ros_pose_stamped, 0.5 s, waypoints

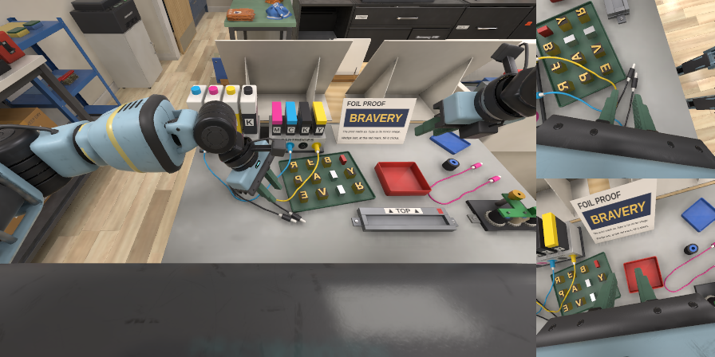R 491 -366 204, 50 0 -86, 0 -100 0, 32. L 395 -13 94, -9 -49 -87, -90 42 -14, 26. Base. Head 0 54. Camera 149 0 492, 58 0 -81, 0 -100 0
right_pose: {position: {x: 0.4907, y: -0.3665, z: 0.2039}, orientation: {x: -0.966, y: 0.001, z: -0.260, w: 0.002}}
right_gripper: {position: 0.0321}
left_pose: {position: {x: 0.3953, y: -0.0133, z: 0.0945}, orientation: {x: 0.503, y: -0.825, z: 0.192, w: 0.174}}
left_gripper: {position: 0.0260}
base: {forward: 0.0000, left: 0.0000, turn_left: 0.000}
head: {pan: 0.000, tilt: 0.948}

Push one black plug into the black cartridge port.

right_pose: {position: {x: 0.4907, y: -0.3664, z: 0.2038}, orientation: {x: -0.966, y: 0.000, z: -0.259, w: 0.002}}
left_pose: {position: {x: 0.3724, y: -0.0069, z: 0.0924}, orientation: {x: 0.521, y: -0.814, z: 0.143, w: 0.215}}
head: {pan: 0.000, tilt: 0.947}
